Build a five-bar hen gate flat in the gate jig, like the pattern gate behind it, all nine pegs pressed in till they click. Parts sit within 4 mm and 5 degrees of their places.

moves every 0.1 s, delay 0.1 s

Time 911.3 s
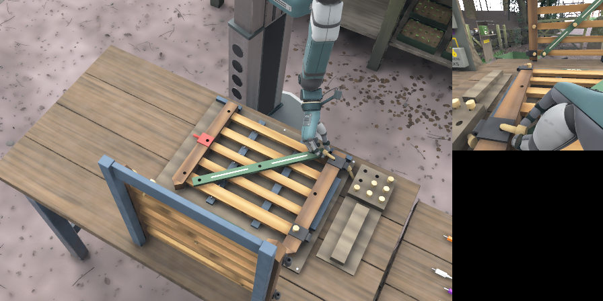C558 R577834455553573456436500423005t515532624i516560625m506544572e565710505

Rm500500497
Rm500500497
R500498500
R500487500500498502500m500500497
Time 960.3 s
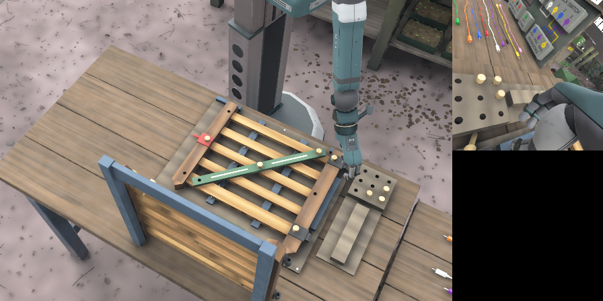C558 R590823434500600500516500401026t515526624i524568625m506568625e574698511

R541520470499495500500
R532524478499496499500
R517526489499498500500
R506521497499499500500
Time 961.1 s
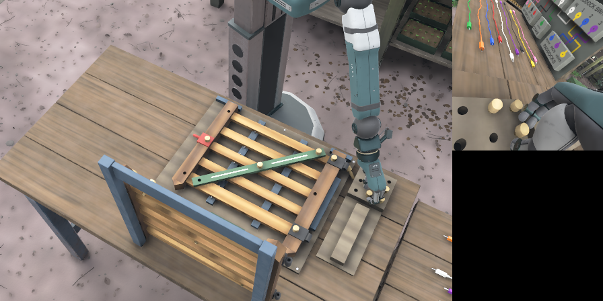C558 R608836420500600500525500403027t515526624i524568625m506568625e583719505

Rt500504500i500496500m500496500
hold
Ri500496500m500496500
Rt500503500i500496500m500496500
Rt500503500i500496500m500496500
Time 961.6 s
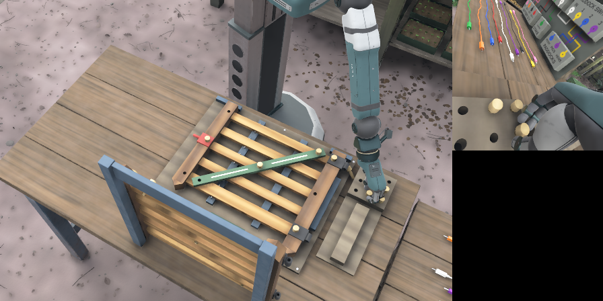C558 R608837420500600500525500403019t515530624i524564625m506564625e583719505

hold
Ri499499500m500499500
Rt501506498i499497499m500497499
Rt501511497i499495499m500495498
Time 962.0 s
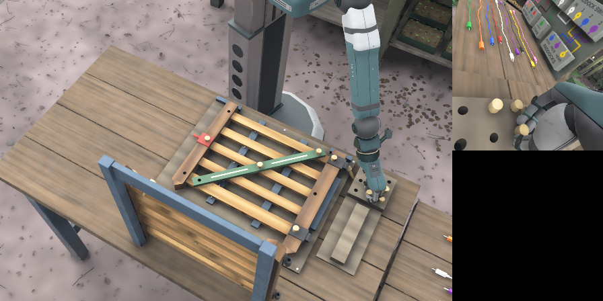C558 R608837420500600500525500403014t515532624i524561625m506561625e583719505

Rt501511497
Ri499494498m500495498
Rt500510497m500494498
hold
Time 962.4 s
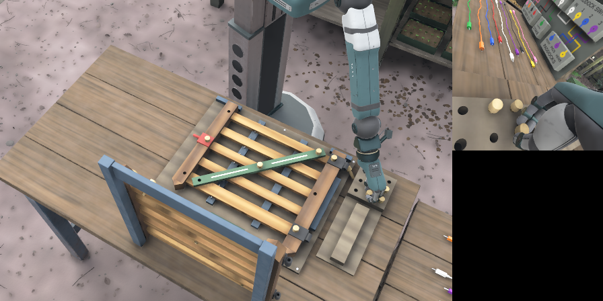C558 R608837420500600500525500403010t515534623i524560625m506560625e583719505

hold
R497487500500501500500t501510497
R490475500500502500500
R473474502500504500500
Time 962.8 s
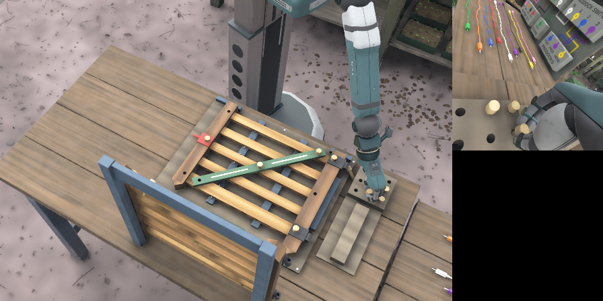C558 R607833420500600500524500403010t515534624i524559625m507559625e582717505

R456479503500507500500
R447484503500509500500
R443488503500509500500
R442490505501510500500t501509498i499495499
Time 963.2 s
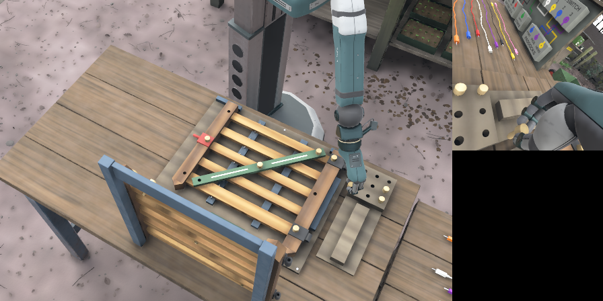C558 R589825421500600500514500401010t515534624i524559625m507559625e574707507

R441491506501510500500
R440492506500510501500t501508498m499496498
R441493506500510501500t500506498i499496499m500497499
R441494506500510500500t500504499i500497499m500498499
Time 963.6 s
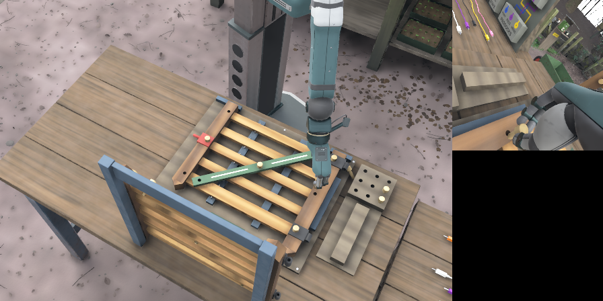C558 R567821424500600500501500400010t515534624i524560625m506559625e562701509

R441495505500510500500t500503499i500498499m500499499
R440497505501510500500t500502499i500499499
R439498505501510500500t500501500m500499500
R439499505500510501500t500503500m500499500
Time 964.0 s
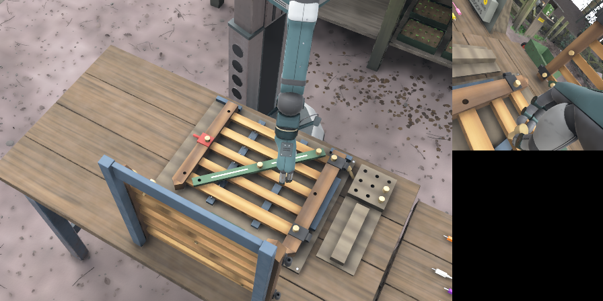C558 R542819426500600500485500401011t515533624i524560625m506559625e551699511

R440500505500510501500t501507498i499496499m500497499
R440501504500510500500t501511497i499495499m500495498
R440502504500510500500t501508497i499496499m500496498
R440503505500510500500t500505498m500497499
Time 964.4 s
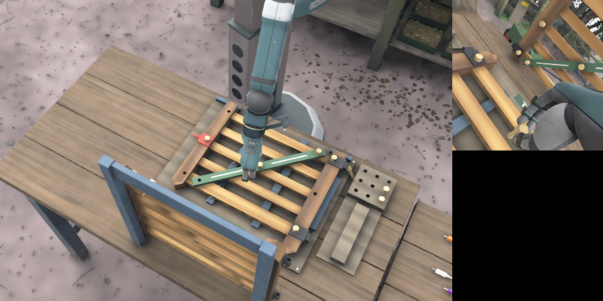C558 R516819428500600501470501405010t515534624i524560625m506559625e539700512

R441504507500509500500t500503499i499498499m500498499
R442504507499509501500
R446504507500508501500t501508498i499496499m500497499
R456503506500507500500t501511497i499495499m500496498
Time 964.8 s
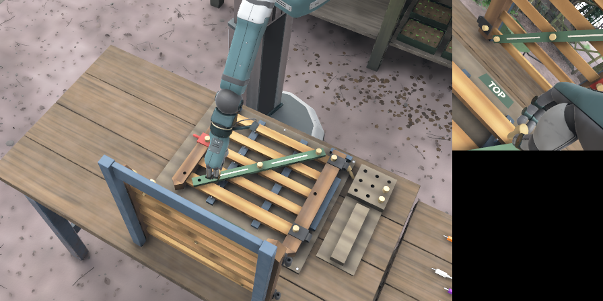C558 R488821431500600500455500411011t515533624i523560625m506559625e528706514

R468502505500505500500i499494499m500495498
R483501503i499494498
R494500502t500508498i500495499m499496499
Rt500505499i500497499m499498499
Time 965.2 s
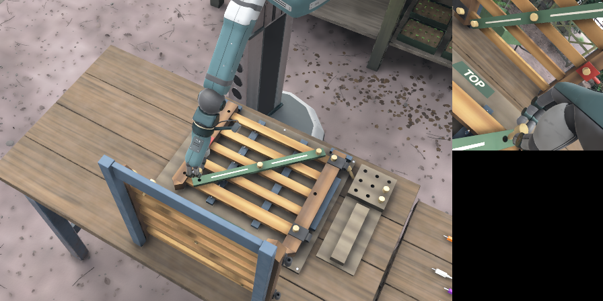C558 R477822432500600501450501413010t515534624i524559625m507559625e522710515

Rt500504499i500498499
R500501500t500502499i499499499m500499499
R499506499t500501500m501500500
R499511497
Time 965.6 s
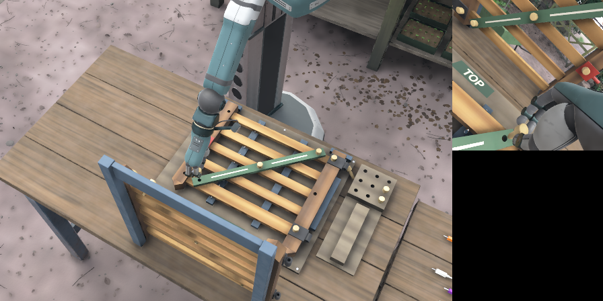C558 R477822432500600501450501413011t515533624i524560625m506559625e521710516

R499510498t501505499i500497500m500498500
R500507499499500500500t501509498i499496499m500497499
R500505500t501507498
R500505500t501506499i499496499
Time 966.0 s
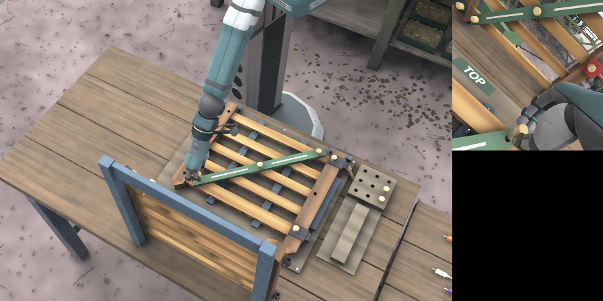C558 R476826432500600500450500413011t515533624i524560625m506559625e521714514

R500507500500500500500t500504499i500497499
R500508500t500503499m500498499
R500506500t500503499i500498499
R500502500t500502499i500499500m500499500
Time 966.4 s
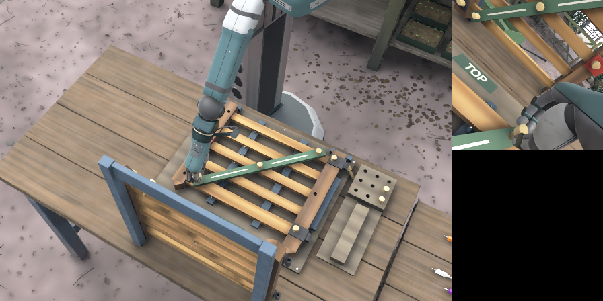C558 R476829432500600500450500413011t515533624i524559625m507559625e520716514

hold
Rt501502500
Rm500499500
Rt500501500i500499500m500499500
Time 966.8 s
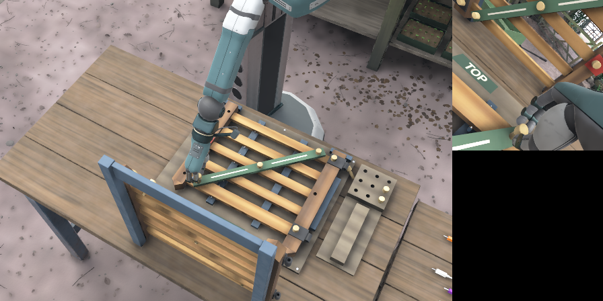C558 R476829432500600500450500413012t515532624i524560626m507559625e520716514

Rt500499500i500501500m500501500
Rt500497500i500504500m500503500
Rt500495500i500506500m500506500
Rt500493500i500507500m500508500
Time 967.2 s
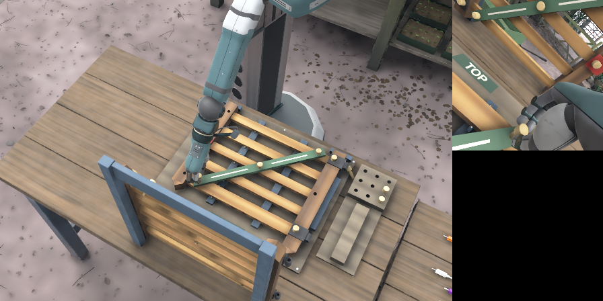C558 R476829432500600500450500413016t515530625i524562626m507561625e520716514

Rt500496500
hold
hold
hold
R500498500
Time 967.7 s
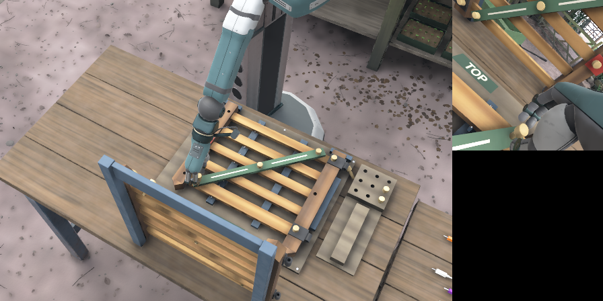C558 R476829432500600500450500413027t515525625i524568626m507568625e520716514

R500491500
R499484499
R495486491
R491494484499501500500
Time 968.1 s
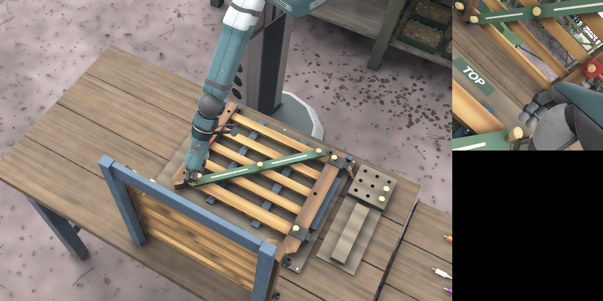C558 R476825431500600500450500413027t515525625i524568626m507568625e521714514

R493504487
R497509495
R500512500
R501514501
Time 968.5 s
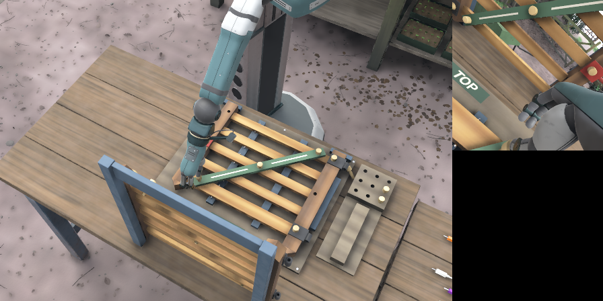C558 R474826426500600499449499414027t515526625i524568626m507568625e520718513

R501511500
R501508501
hold
hold
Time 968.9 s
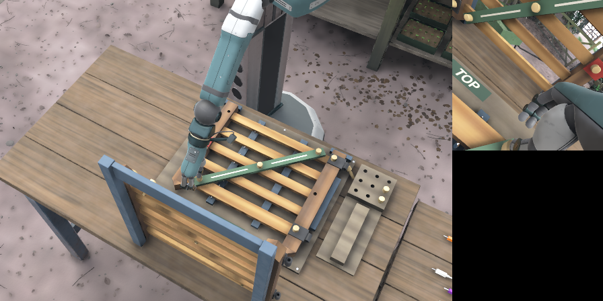C558 R474828427500600499449499414027t515525624i524568626m507568625e520720513

R500512500
R500517501
R500520501t500501500
R500517500
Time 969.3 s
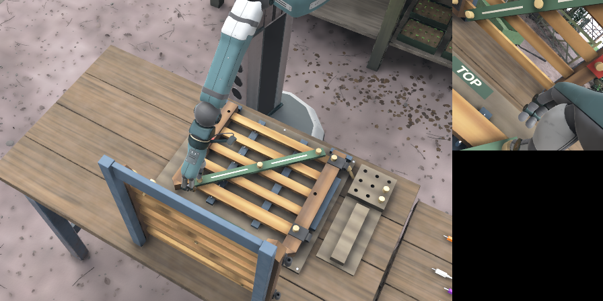C558 R474830427500600500449500414027t515525624i524568626m507568625e520722512

R501517501
hold
R500516501
Rt502502500
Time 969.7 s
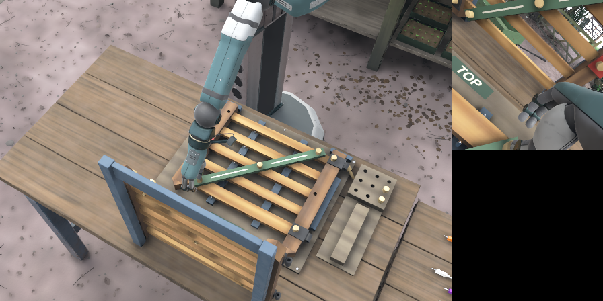C558 R474830426500600500449500414028t514525624i524568626m507568625e520723512

R500514502
R501503502
R506492502499499501500t502502501
R526488499499496501500
R548490498499493501500t500499501
